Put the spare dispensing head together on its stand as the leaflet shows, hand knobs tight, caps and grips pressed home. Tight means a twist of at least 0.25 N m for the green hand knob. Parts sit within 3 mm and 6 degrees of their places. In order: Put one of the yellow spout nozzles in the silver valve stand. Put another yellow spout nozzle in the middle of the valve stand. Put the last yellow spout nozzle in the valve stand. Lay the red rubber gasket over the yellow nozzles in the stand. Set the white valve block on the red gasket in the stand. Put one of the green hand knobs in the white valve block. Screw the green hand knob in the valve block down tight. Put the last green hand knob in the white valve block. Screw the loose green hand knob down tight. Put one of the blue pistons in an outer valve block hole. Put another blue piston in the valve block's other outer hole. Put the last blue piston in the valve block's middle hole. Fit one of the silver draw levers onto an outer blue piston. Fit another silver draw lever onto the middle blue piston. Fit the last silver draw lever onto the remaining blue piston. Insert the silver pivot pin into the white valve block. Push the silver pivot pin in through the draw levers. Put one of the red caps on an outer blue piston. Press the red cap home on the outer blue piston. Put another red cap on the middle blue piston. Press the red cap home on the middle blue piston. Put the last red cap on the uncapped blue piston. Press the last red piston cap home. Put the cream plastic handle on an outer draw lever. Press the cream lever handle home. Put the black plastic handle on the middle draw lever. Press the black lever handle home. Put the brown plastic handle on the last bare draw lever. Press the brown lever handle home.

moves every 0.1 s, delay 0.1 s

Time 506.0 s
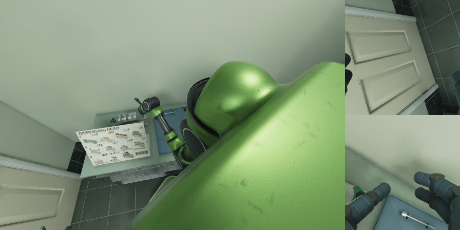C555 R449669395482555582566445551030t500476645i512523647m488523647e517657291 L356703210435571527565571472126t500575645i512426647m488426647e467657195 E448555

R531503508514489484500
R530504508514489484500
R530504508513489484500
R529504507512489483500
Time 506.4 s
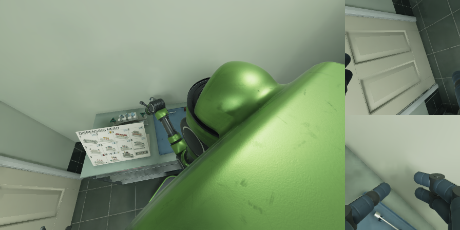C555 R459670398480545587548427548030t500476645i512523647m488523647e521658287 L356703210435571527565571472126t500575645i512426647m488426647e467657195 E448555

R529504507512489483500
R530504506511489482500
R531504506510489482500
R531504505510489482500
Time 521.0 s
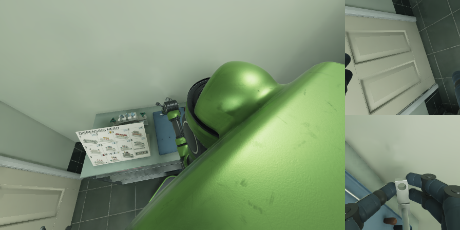C555 R486675404499545589545421541010t500485645i512513646m488513646e523658283 L356703210435571527565571472126t500575645i512426647m488426647e467657195 E448555

R471493495490511518500
R471493495490511517500
R471494495489512517500
R470495494488512517500
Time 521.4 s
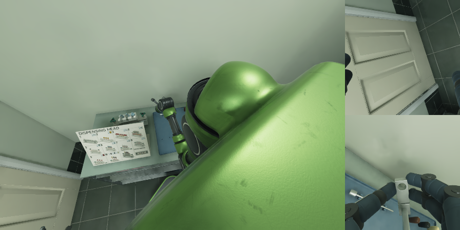C555 R477673402500554584565436541010t500485645i512513646m488513646e521658288 L356703210435571527565571472126t500575645i512426647m488426647e467657195 E448555

R471496493487511516500
R470496491486511516500
R470496491486511515500
R468495491485511514500
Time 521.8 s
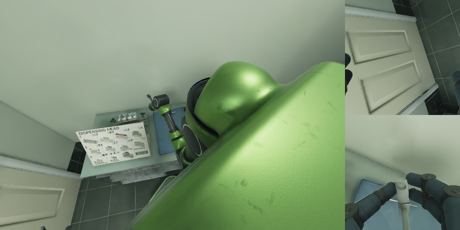C555 R467672400500566575581456539010t500485645i512513646m488513646e518657294 L356703210435571527565571472126t500575645i512426647m488426647e467657195 E448555

R468496492484511513500
R467497493483510513500
R468498493483510512500
R468497493482510511500
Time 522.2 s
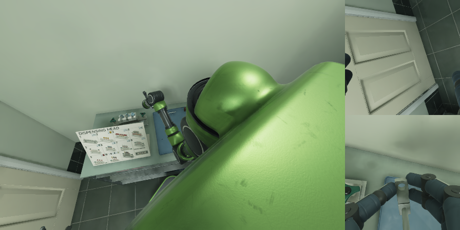C555 R456671397498578562590475535010t500485645i512513646m488513646e513656301 L356703210435571527565571472126t500575645i512426647m488426647e467657195 E448555

R467496492481510510500
R469495493482509509500
R477496494487506507500
hold
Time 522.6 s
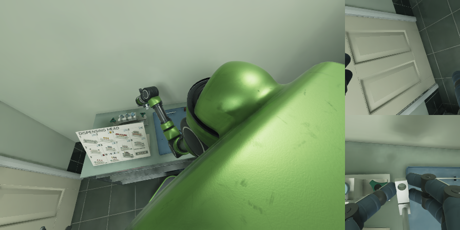C555 R445671395495589545596492527010t500485645i512513646m488513646e507653308 L356703209435571527565571472126t500575645i512426647m488426647e467657195 E448555

hold
hold
hold
R501499499500500500500
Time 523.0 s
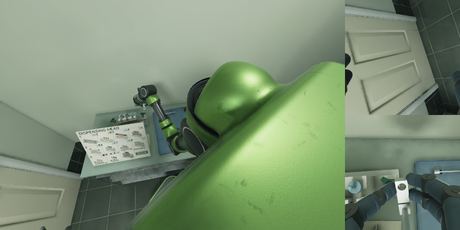C555 R443672392493590542596495527010t500485645i512513646m488513646e507654307 L357704207435571527565571473126t500575645i512426647m488426647e468659193 E448555

hold
R494499498496502501500
R483498495490504503500
R471498493484507504500t500513495i500490497
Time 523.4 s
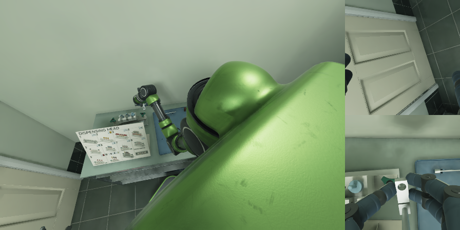C555 R441672392492592539597497525010t500485645i512513646m488513646e506653308 L357704207435571527565571473126t500575645i512426647m488426647e468659193 E448555

R463498491480508504500
R457498489480505502500
R452498487484500500500
R453507487487496497500
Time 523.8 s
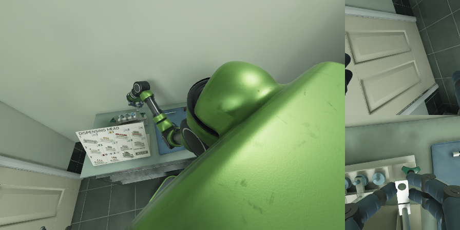C555 R428671390492598519598504518010t500485645i512513646m488513646e498647318 L356703210435571527565571472126t500575645i512426647m488426647e467657195 E448555

R460522490487495493500
R473533494486496490500
R487535498486497489500
R496528499489499491500
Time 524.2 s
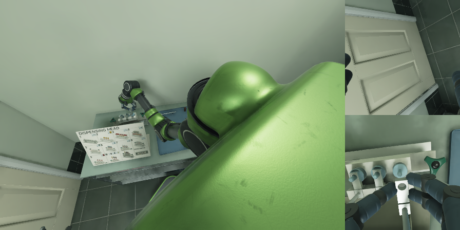C555 R417681386501600503597498524010t500485645i512513646m488513646e489641323 L357704207435571527565571473126t500575645i512426647m488426647e468659193 E448555

R500519499492500494500
R501510499495500497500
hold
hold
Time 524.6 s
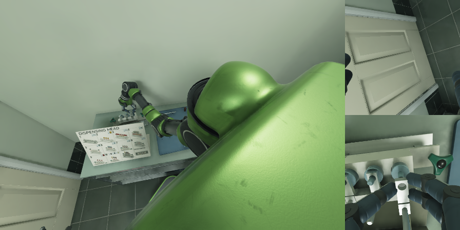C555 R417686385507600496597494524010t500485645i512513646m488513646e486638326 L358704207435571527565571473126t500575645i512426647m488426647e469658193 E448555

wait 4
R501499499
hold
hold
R501500499
R500501499501500500500
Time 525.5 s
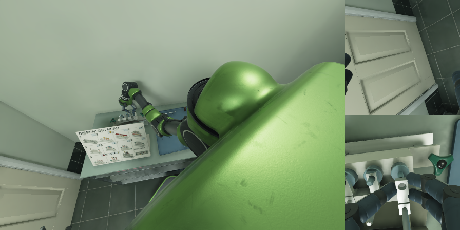C555 R417686385507600496597494524010t500485645i512513646m488513646e486638326 L357704207435571527565571473126t500575645i512426647m488426647e468658193 E448555

R500503499
R500504499501499501500
R500504499501499501500
hold
